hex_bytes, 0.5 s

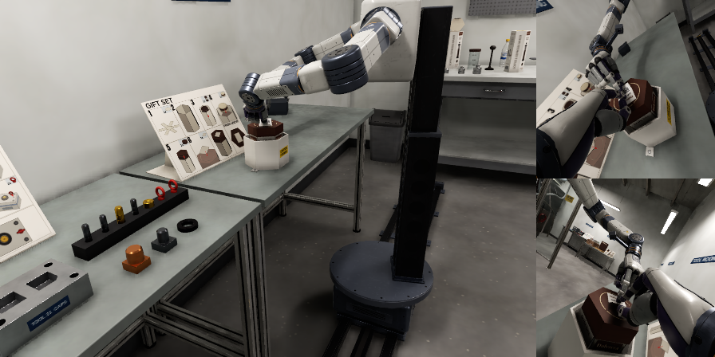R -28 333 1391, 3 76 -65, -17 -64 -75, 1, tips 14 33 124, 16 55 126, 6 44 67, -10 40 60, -21 39 54. L -42 358 1301, 0 98 20, 2 20 -98, 0, tips 33 -78 94, 29 -112 121, 5 -40 64, -10 -38 59, -22 -37 55. Base. Camera 1327, -2 39 92, 100 5 0

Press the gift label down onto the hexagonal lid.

7FC8027F2800800800E0F8007DE7FF8058007FF8007F682980180F82E7F380E82F800800800800800800FFF8008008007FD82C80F800800800800800800800800800800800800
